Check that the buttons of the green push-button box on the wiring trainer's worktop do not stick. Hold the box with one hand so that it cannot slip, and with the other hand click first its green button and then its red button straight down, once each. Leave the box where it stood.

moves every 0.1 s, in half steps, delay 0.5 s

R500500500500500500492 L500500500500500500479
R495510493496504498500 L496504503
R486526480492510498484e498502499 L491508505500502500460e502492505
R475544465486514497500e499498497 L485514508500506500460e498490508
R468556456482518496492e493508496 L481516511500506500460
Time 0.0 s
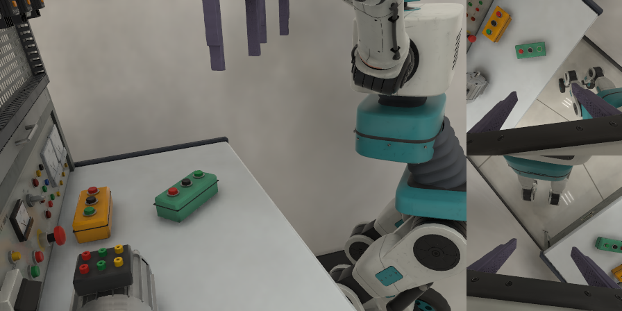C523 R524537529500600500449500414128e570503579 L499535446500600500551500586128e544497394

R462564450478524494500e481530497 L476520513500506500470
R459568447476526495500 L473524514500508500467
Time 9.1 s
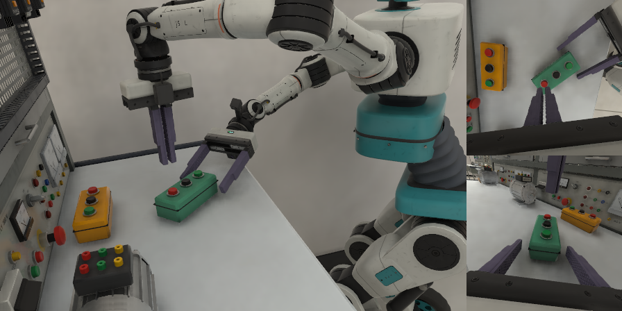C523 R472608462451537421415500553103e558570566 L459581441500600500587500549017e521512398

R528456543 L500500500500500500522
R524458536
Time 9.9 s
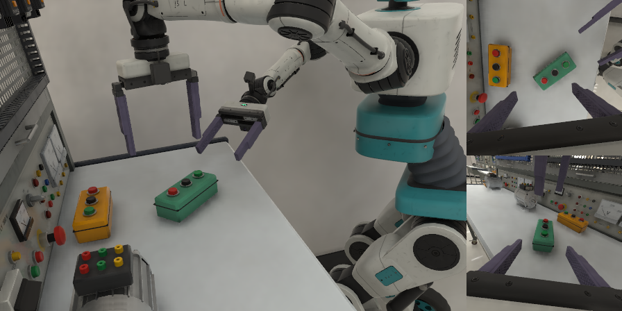C523 R482595478451537421415500553103e561552587 L459573441500600500587500549128e522508400

hold
hold
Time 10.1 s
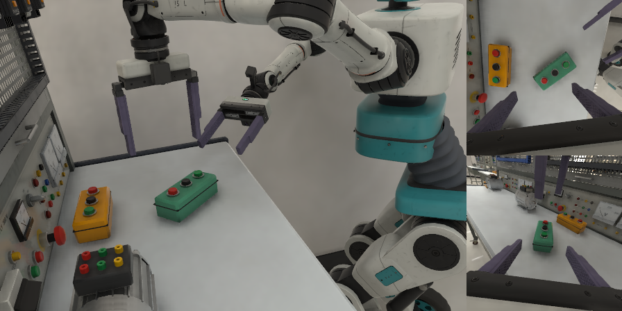C523 R483592480451537421415500553103e562549590 L459573441500600500587500549128e522508400

R500502500
hold
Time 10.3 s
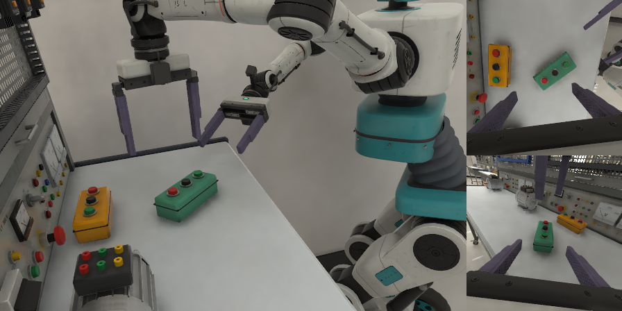C523 R483592480451537421415500553103e562549590 L459573441500600500587500549128e522508400

hold
hold
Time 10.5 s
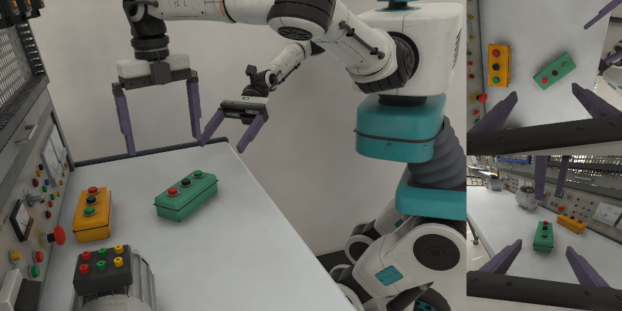C523 R483592480451537421415500553103e562549590 L459573441500600500587500549128e522508400

hold
hold
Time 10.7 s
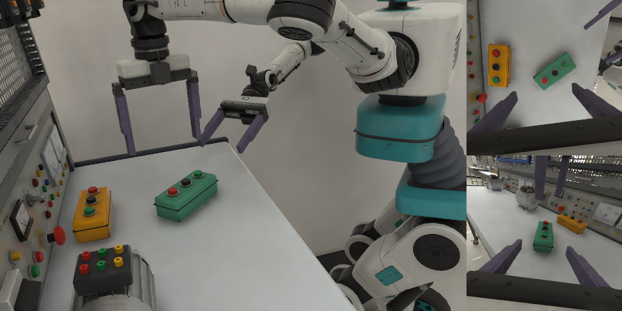C523 R483592480451537421415500553103e562549590 L459573441500600500587500549128e522508400

hold
hold
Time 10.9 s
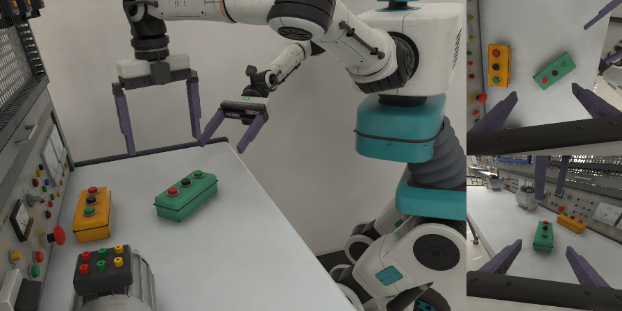C523 R483592480451537421415500553103e562549590 L459573441500600500587500549128e522508400

hold
hold
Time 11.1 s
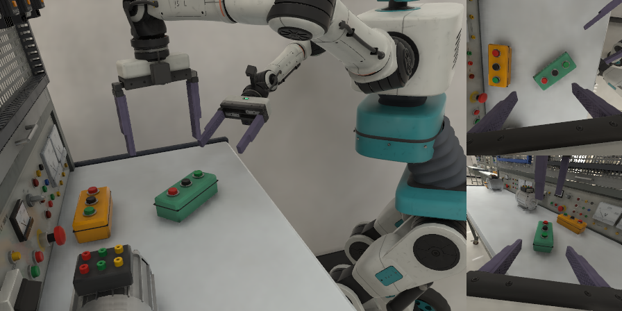C523 R483592480451537421415500553103e562549590 L459573441500600500587500549128e522508400

done
